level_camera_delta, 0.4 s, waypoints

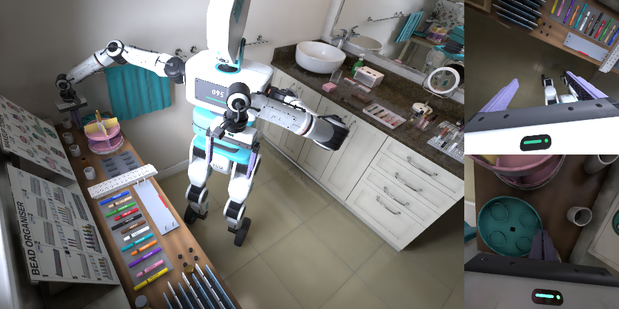R -726 933 1129, 0 100 0, -74 0 -68, 3. L 53 607 589, 0 100 0, -92 0 39, 128. Base. Camera 961, 7 68 73, 99 -10 0

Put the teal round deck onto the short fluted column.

R477360453501500500497 L500500500 B500500500
